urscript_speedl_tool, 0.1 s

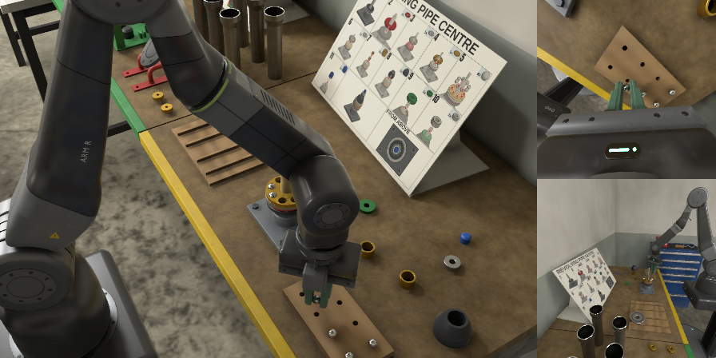R 61 751 518, 0 100 1, 96 1 -27, 12. Base. Camera 809, -1 69 72, 100 2 0

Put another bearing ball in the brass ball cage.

speedl(in_tool([0.069, -0.044, -0.071, 0.00, 0.00, 0.00]), a=5)
rq_move(236)
set_base([0.000, 0.000, 0.00])
